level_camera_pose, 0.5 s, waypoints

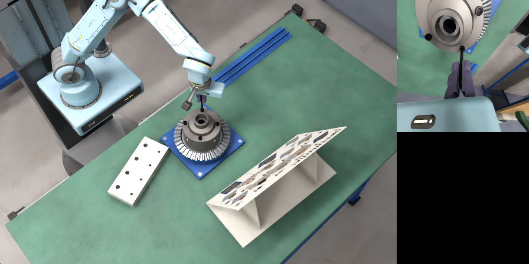R -40 1257 838, -1 100 0, -97 -1 25, 5. Base. Camera 1453, -3 87 49, 100 4 0
R490814459499600500403499525005 B500500500

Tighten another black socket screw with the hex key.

R490815459500600500426499433000
